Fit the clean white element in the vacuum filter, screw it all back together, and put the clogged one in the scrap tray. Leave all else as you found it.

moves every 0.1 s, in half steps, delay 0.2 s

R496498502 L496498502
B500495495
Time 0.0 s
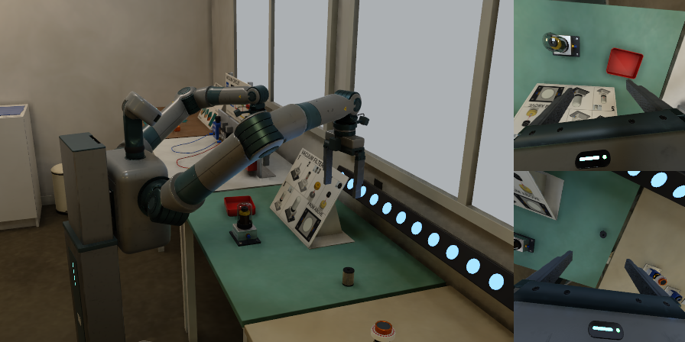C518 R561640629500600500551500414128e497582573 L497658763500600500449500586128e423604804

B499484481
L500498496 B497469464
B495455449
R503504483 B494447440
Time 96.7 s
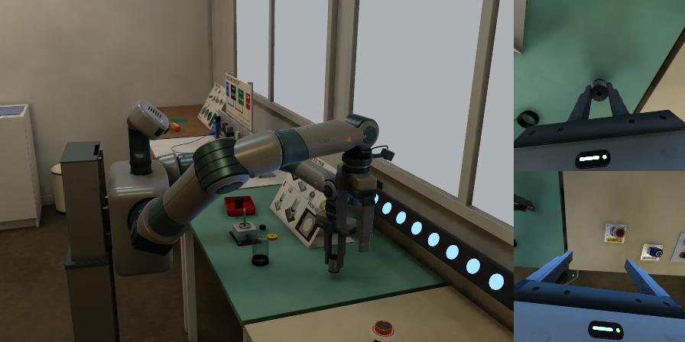C518 R555640544500600500524500403128e477582509 L556708644502600500574499433036e501628713

L395454603
L396454605
L396456605e432462616
L396458605
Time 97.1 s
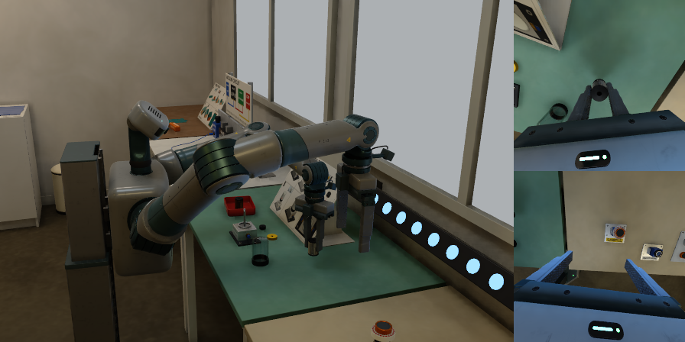C518 R555640544500600500523500403128e477582509 L541701660501600500574499433036e493621734

L395458603
L395458603
L396458605
L394460606
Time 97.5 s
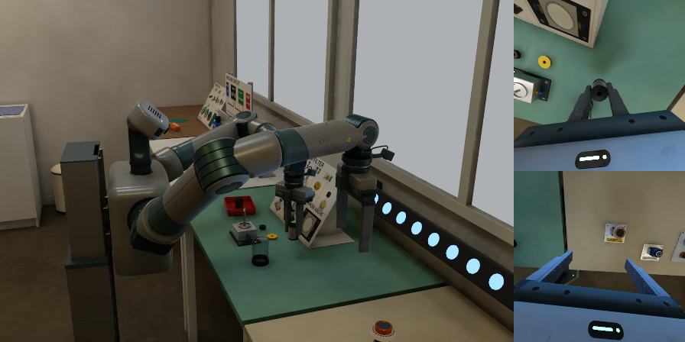C518 R555640544500600500523500403128e477582509 L522693678501600500574499433036e480615752

L394462606
L394464606e389492597
L394466606e382496592
L395468603
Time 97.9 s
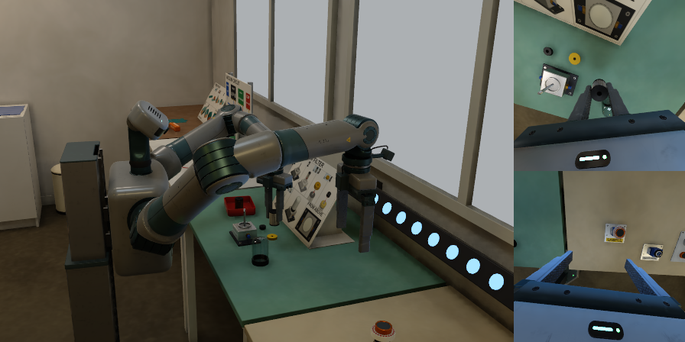C518 R555640544500600500523500403128e477582509 L508688693501600500574499433036e463614769

L398474601
L412482588
L432496569
L455504544
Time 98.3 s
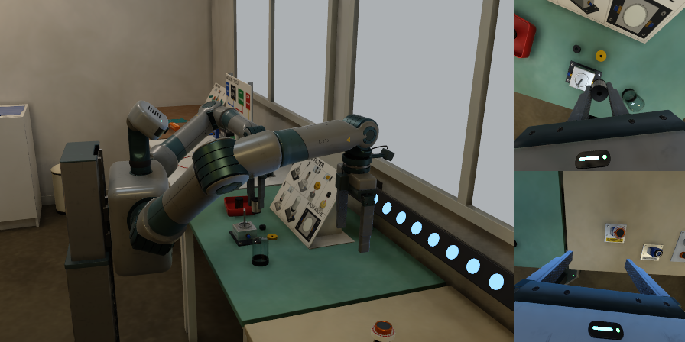C518 R555640544500600500523500403128e477582509 L492683709501600500574499433036e444615782

L474504524
hold
hold
hold
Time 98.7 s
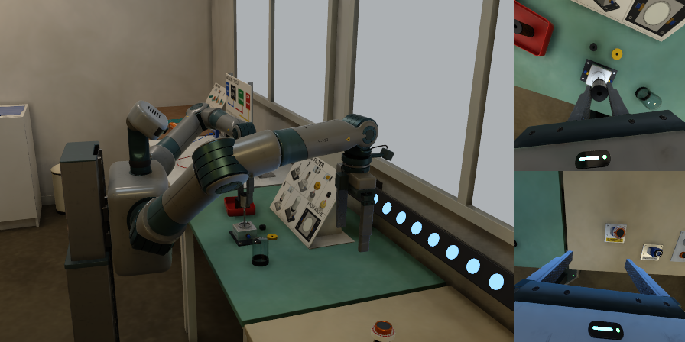C518 R555640544500600500523500403128e477582509 L485684716500600500574500433036e437618786

hold
hold
hold
L499500498
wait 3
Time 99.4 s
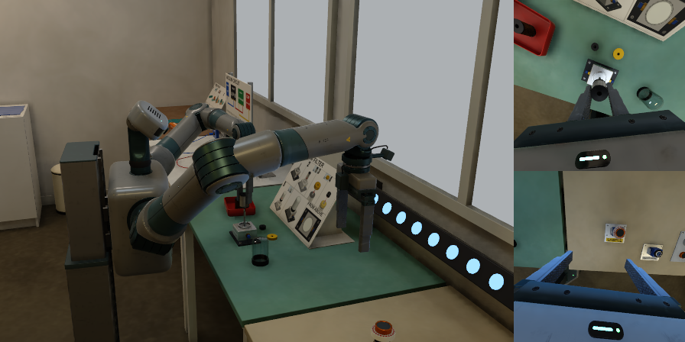C518 R555640544500600500524500403128e477582509 L485684716500600500574500433036e437618786

hold
L498508501
L498516501
L498526501
L498534501
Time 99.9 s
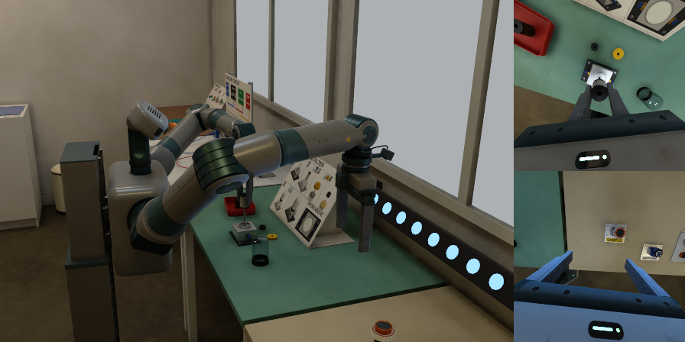C518 R555640544500600500524500403128e477582509 L485685716500600500574500433036e437618786

L498550501
L498564501e511528504
L498574501e512532505
L498572501e510532506
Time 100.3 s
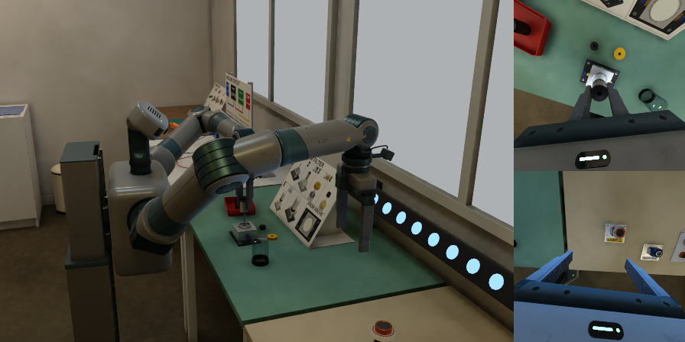C518 R555640544500600500523500403128e477582509 L485694716500600500574500433036e438622787

L498560501e509528505
L498544501
hold
hold
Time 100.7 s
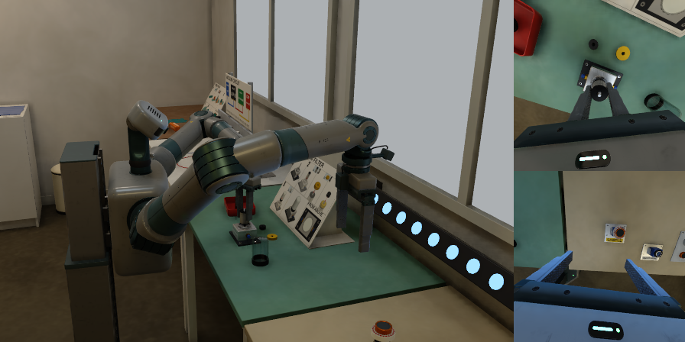C518 R555640544500600500524500403128e477582509 L485702716500600500574500433036e440626787

hold
L498500501
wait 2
L498500501500500500522
hold
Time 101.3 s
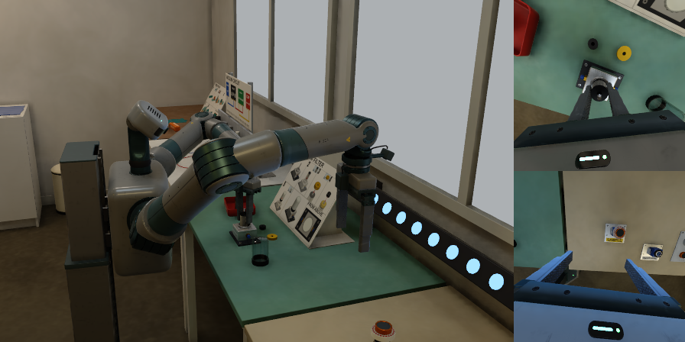C518 R555640544500600500524500403128e477582509 L485704716500600500574500433036e440627788

hold
hold
L497486499
L497466499
L500434500
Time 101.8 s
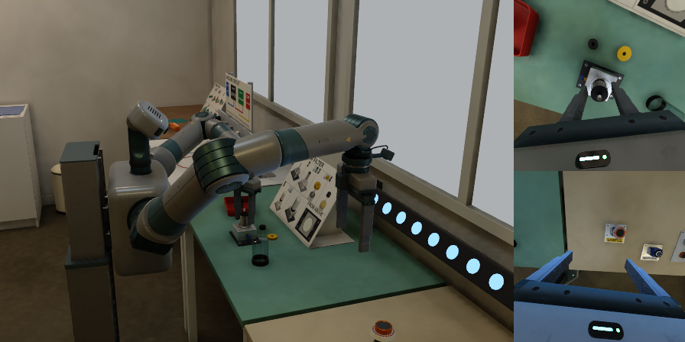C518 R555640544500600500523500403128e477582509 L485704716500600500574500433058e440627788

L500404500
L506384499
L514382497e495442485
L535410498
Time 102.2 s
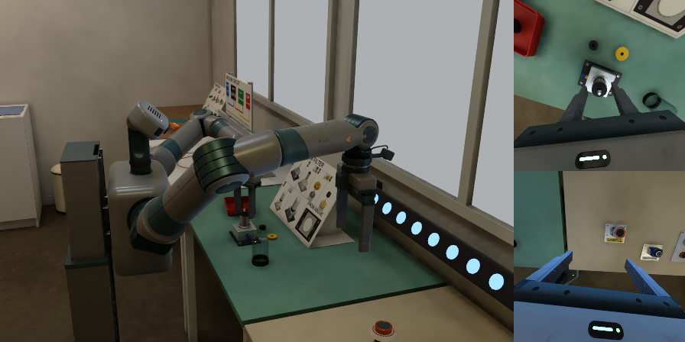C518 R555640544500600500524500403128e477582509 L485694716500600500574500433058e438621787

L562454499
L581506498
L590552498
L588586497
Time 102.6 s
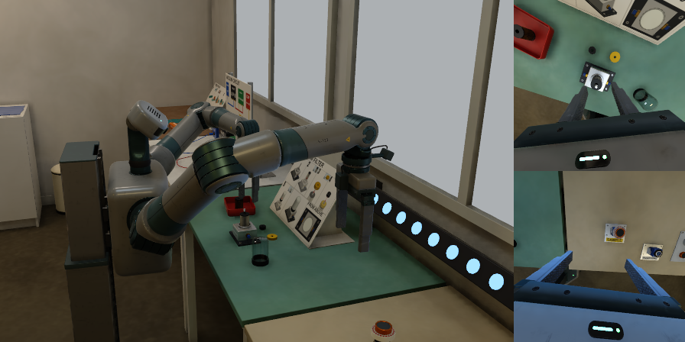C518 R555640544500600500523500403128e477582509 L493681716500600500574500433058e442616783

L577608498e562548481
L562622499e552556488
L548632498e547558488
L533626499
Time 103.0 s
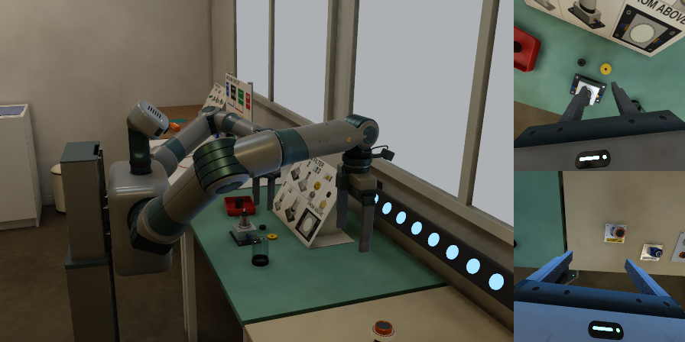C518 R555640544500600500524500403128e477582509 L507696715499600500574501433058e452622780

L521612501
L509592500
L503572501
L500550500
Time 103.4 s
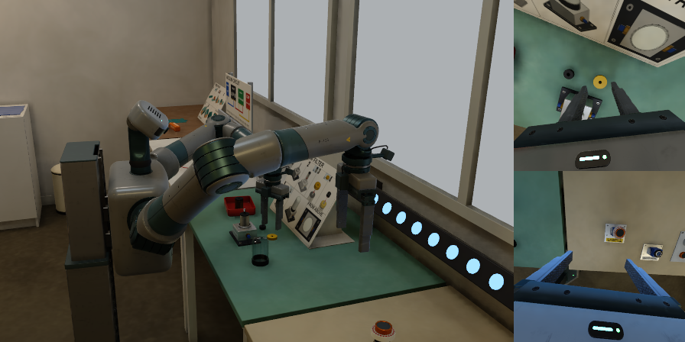C518 R555640544500600500524500403128e477582509 L511713715499600500574501433058e458631779

hold
hold
hold
hold
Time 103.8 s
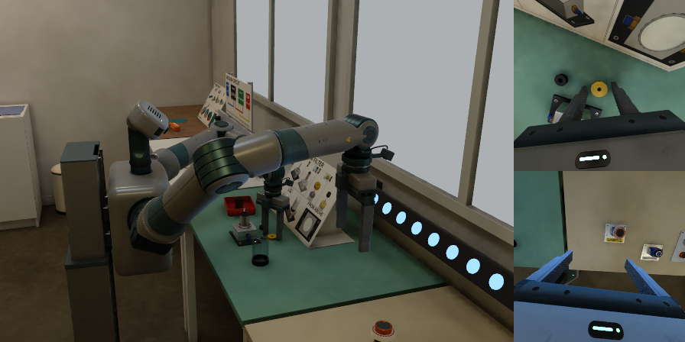C518 R555640544500600500524500403128e477582509 L512721715500600500574500433058e459635779

hold
L498498501500500500460
L498498501500500500460
L498498501500500500460
L498498501499500498490
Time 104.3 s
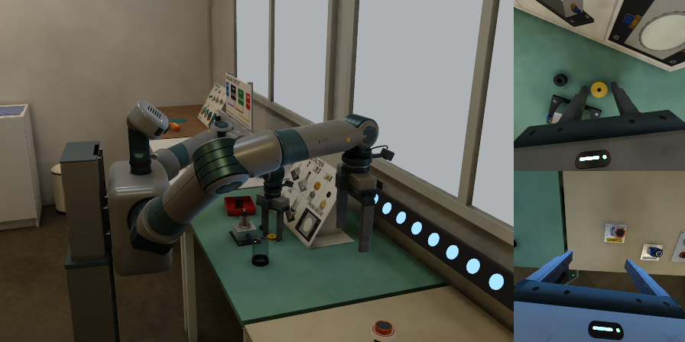C518 R555640544500600500523500403128e477582509 L511721715500600500574500433041e458635779

L497488499499500498490
L496466500500500500490
L494434501
L487404502
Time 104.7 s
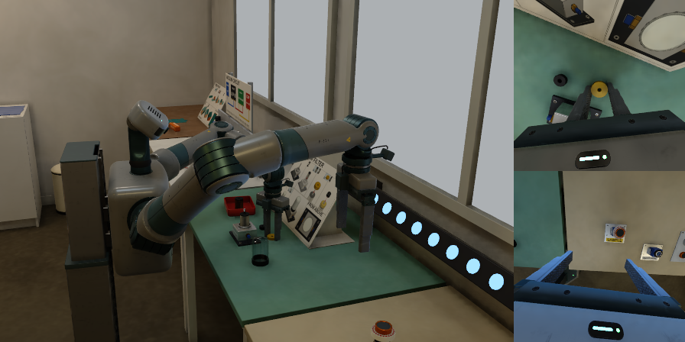C518 R555640544500600500523500403128e477582509 L511721715500600500574500433039e458634779

L479382502e473440504
L465372502e465434506
L445376501e454436511
L423388502
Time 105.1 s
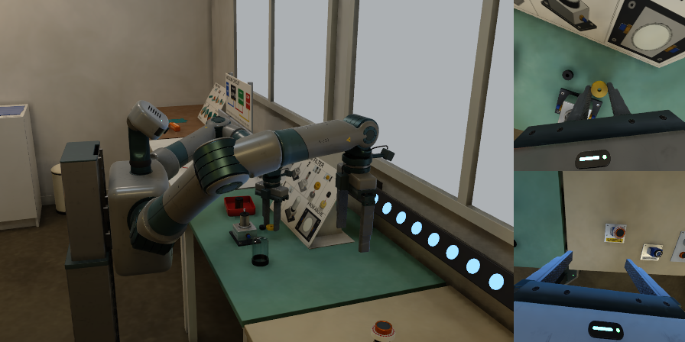C518 R555640544500600500524500403128e477582509 L509703716501600500574500433039e454626780

L405412502
L391442505
L397476504
L417502503
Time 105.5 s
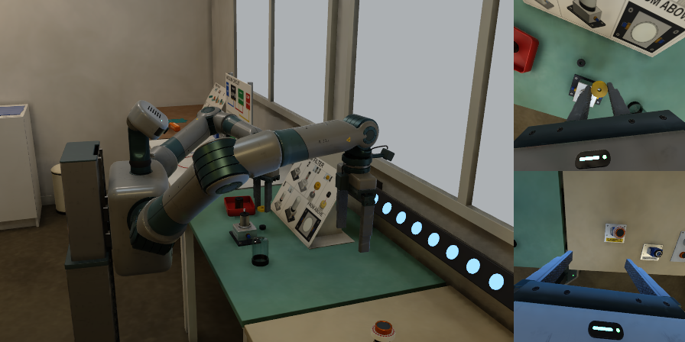C518 R555640544500600500523500403128e477582509 L498689716501600500574499433039e444619783

L445514502
L471512501
hold
hold
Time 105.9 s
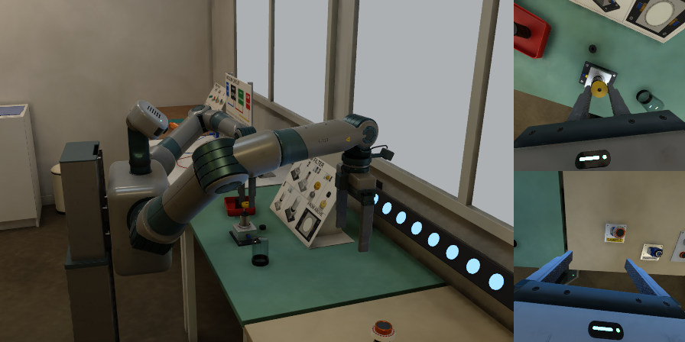C518 R555640544500600500523500403128e477582509 L486688716500600500574500433039e438620787

L496500500
hold
hold
L498508501
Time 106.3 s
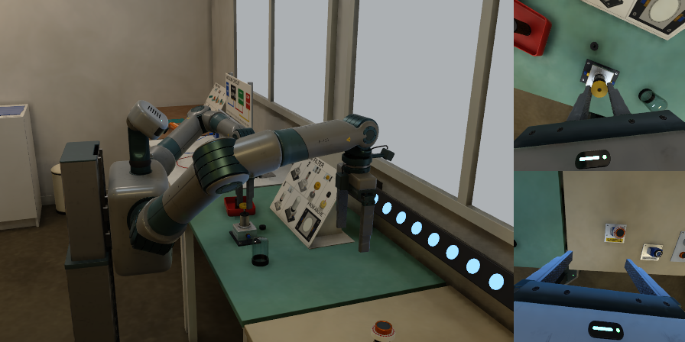C518 R555640544500600500524500403128e477582509 L485689716500600500574500433039e438620787

L498518501
L497526499
L497526499e502508504
L497518499
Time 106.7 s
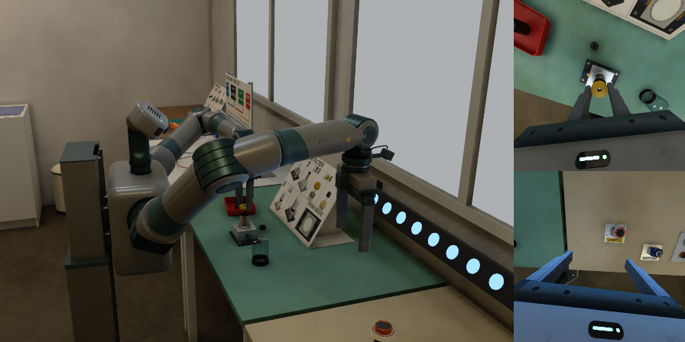C518 R555640544500600500524500403128e477582509 L485691716500600500574500433039e438621787

hold
L498502501
hold
hold
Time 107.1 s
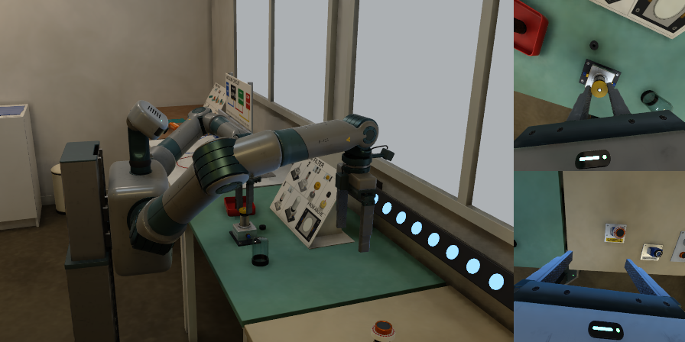C518 R555640544500600500523500403128e477582509 L485694716500600500574500433039e438622787

L498508501
L498516501500500500519
L497516499
hold
hold
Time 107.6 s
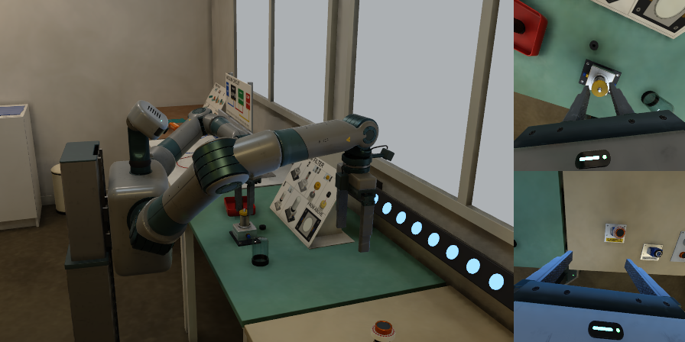C518 R555640544500600500523500403128e477582509 L485696716500600500574500433058e439623787

L498496501
L498476501
L498454501
L501440502
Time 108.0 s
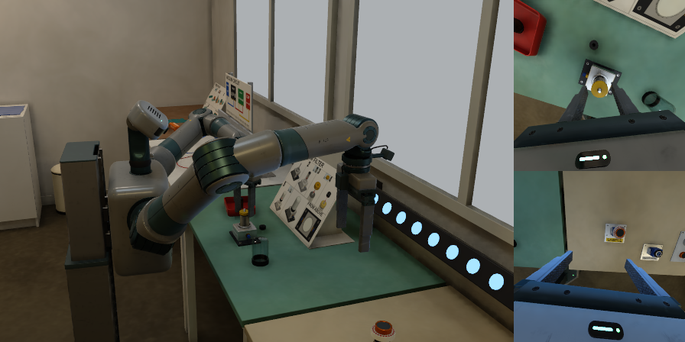C518 R555640544500600500524500403128e477582509 L485695716500600500574500433058e439623787

L506438508499500498484
L523452529
L544470554500500500500e487498504
L564502575
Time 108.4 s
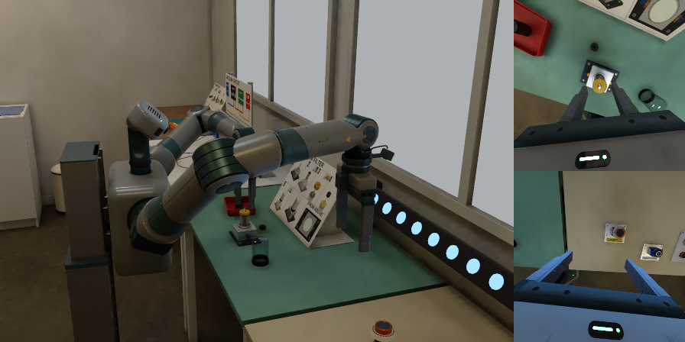C518 R555640544500600500524500403128e477582509 L486686717500600500574500433042e437619787

L573532584
L568570580
L556598568
L537620548
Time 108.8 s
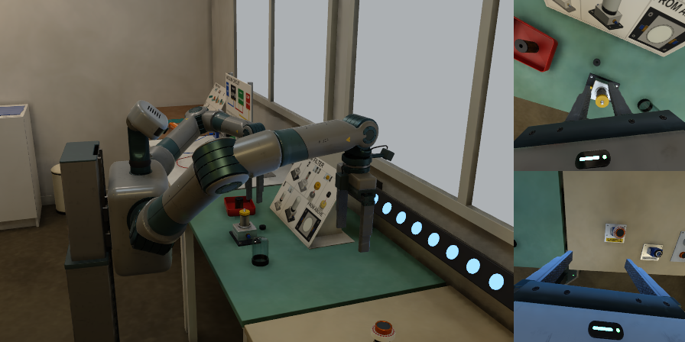C518 R555640544500600500523500403128e477582509 L497689729499600500574500433042e436623788

L521630530e511556508
L510620515
L503602505
L500580500
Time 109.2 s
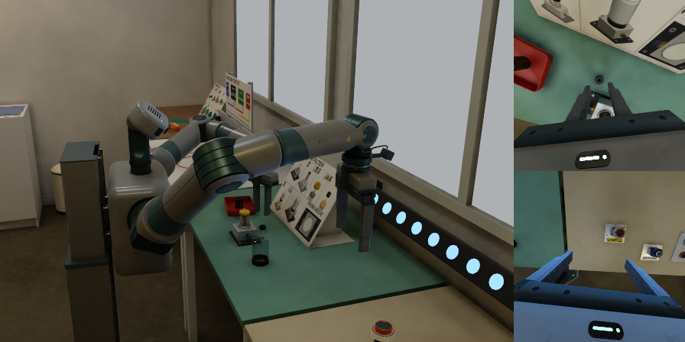C518 R555640544500600500524500403128e477582509 L502709736499600500574500433042e437632790

L497562499
L498538501
hold
hold
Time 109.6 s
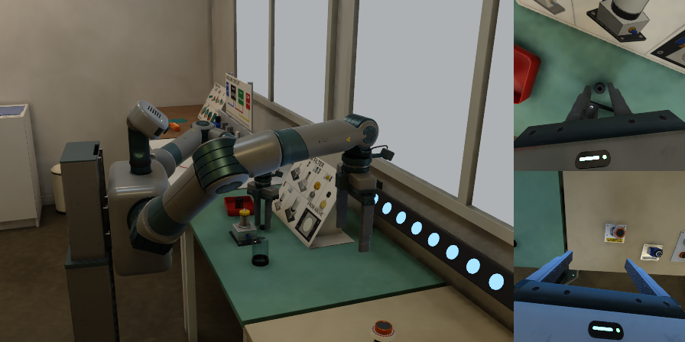C518 R555640544500600500524500403128e477582509 L502720736500600500574500433042e439637790

hold
hold
L497500499500502500460
L497498499500502500460
L497498499500500500474
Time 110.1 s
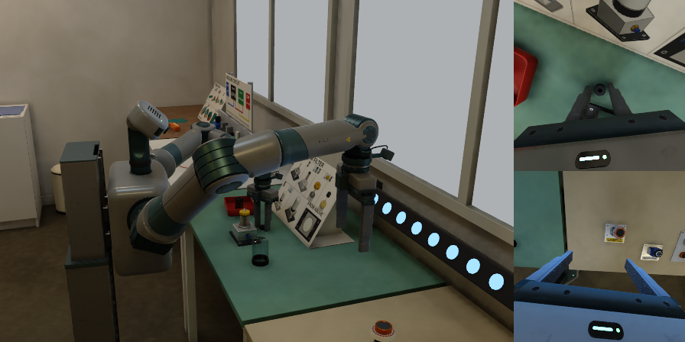C518 R555640544500600500523500403128e477582509 L502721736500600500574500433039e438638790

hold
L500494500
L500478500500490500500
L499454498500476500500
L496422496500460500500e496460496
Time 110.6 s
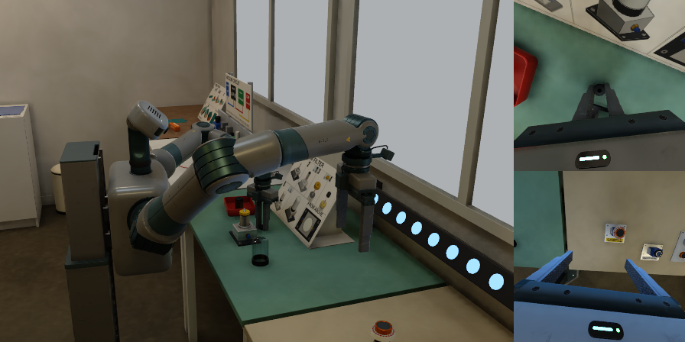C518 R555640544500600500523500403128e477582509 L502721736500600500574500433026e438638790

L491394491500448500500
L480378481500440500500
L469376469500436500500
L454386451500436500500
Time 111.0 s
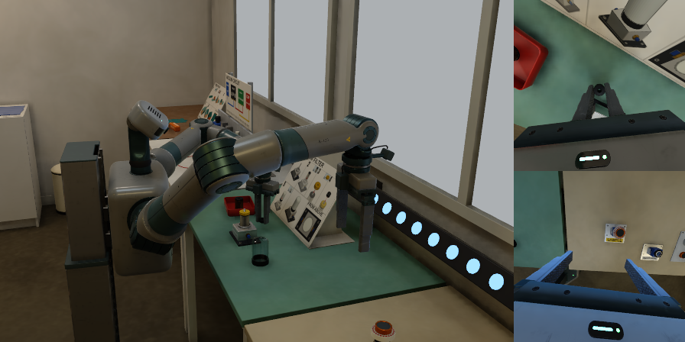C518 R555640544500600500523500403128e477582509 L502709735500600500587500450026e437631790

L441402435500436500500
L431428423501434502500e505444484
L427454420499436503500e509450482
L438484433499444503500e512460483
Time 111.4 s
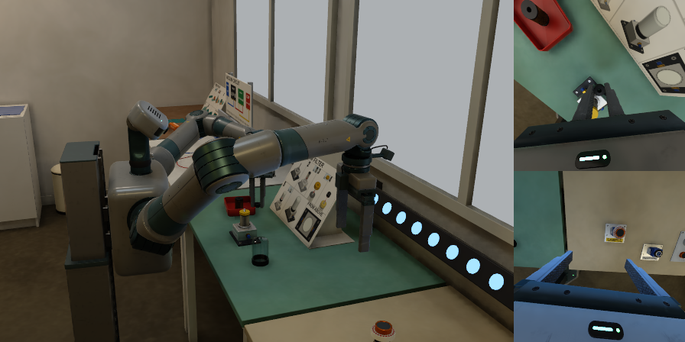C518 R555640544500600500523500403128e477582509 L493690726501600500599499488026e435622788

L454504451499454503500e513480489
L472510471498470501500
hold
hold
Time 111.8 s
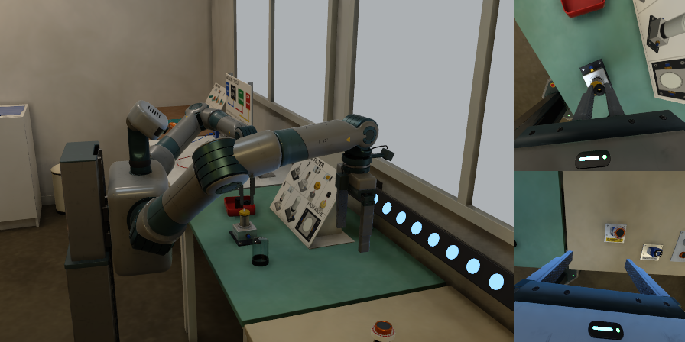C518 R555640544500600500523500403128e477582509 L486688717500600501599500514026e437617786

hold
hold
hold
L498506501
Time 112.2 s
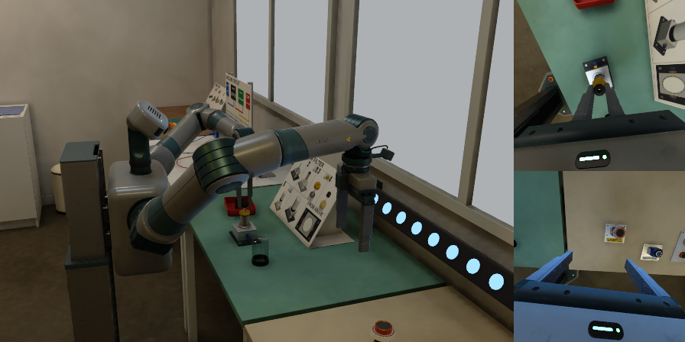C518 R555640544500600500524500403128e477582509 L485689716500600500598500518026e437617786

L498512501
L498518501
L498518501
L497514499
hold
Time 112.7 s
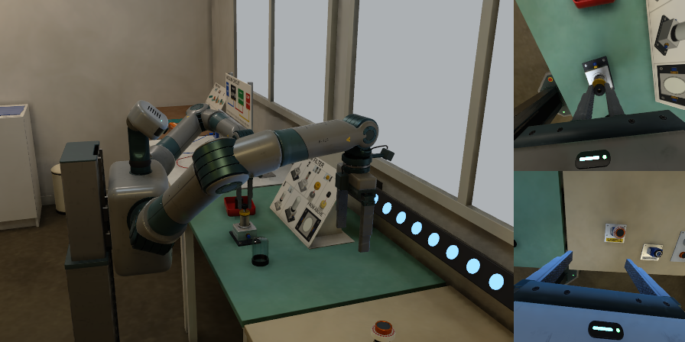C518 R555640544500600500524500403128e477582509 L485691716500600500598500518026e437618786

L498502501
hold
hold
L498502501500546500500
L498502501500592500500
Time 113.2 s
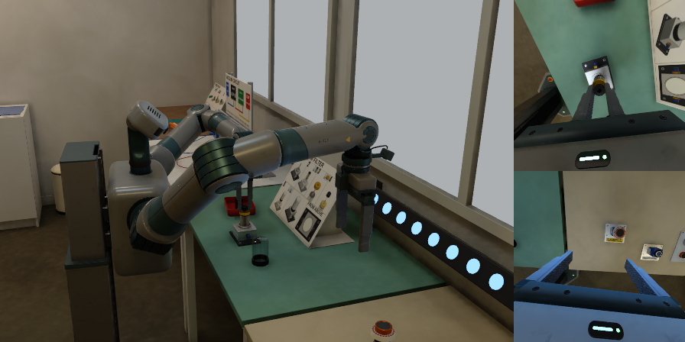C518 R555640544500600500524500403128e477582509 L485692716500600500598500517026e437619786

L498502501500628500500e507516501
L498502501500642500500
L498502501500648500500
L498502501500650500500e506520504
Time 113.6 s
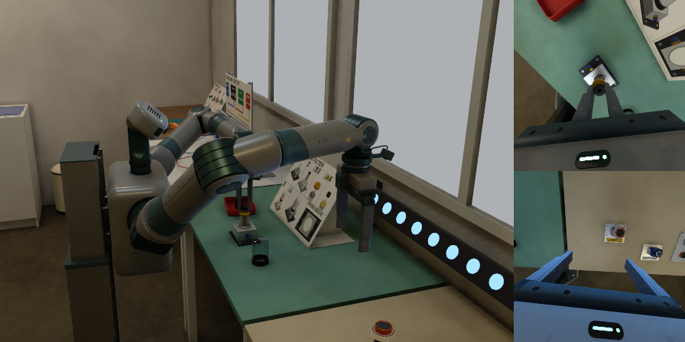C518 R555640544500600500523500403128e477582509 L485692716500600500593500463026e438621787

L498502501500652500500
L498502501500652500500
L498502501500652500500e506520504
L498502501500650500500
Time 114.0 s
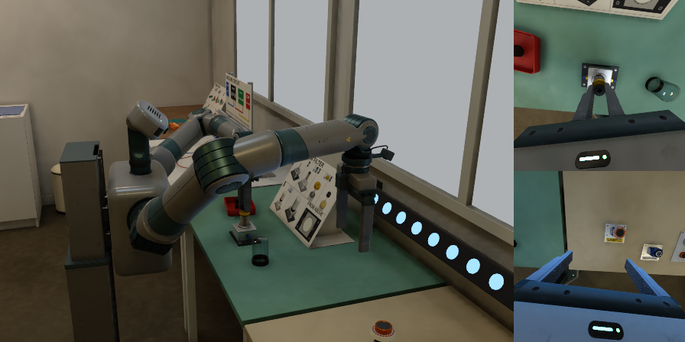C518 R555640544500600500524500403128e477582509 L485692716500600500536500407026e439624787

L498502501500650500500
L498502501500652500500e507520501
L498502501500652500500
L498502501500652500500e505516502
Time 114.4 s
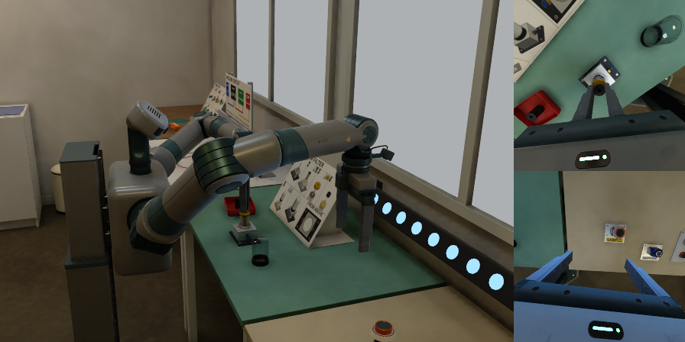C518 R555640544500600500523500403128e477582509 L485692716500600500447500415026e440627788

L498502501500650500500
L498502501500650500500
L498502501500652500500e505520502
L498502501500652500500
